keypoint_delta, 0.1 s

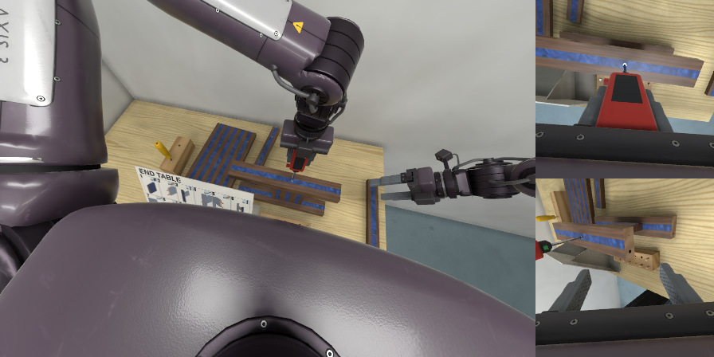R 329 487 196, -69 71 17, 69 71 -17, 86. L 86 422 261, -1 100 1, 98 1 -20, 42. Base. Camera 791, 0 90 43, 100 0 0

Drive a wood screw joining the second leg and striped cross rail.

R500500501501501500501501500 L498514500493500501512501498 B500500500
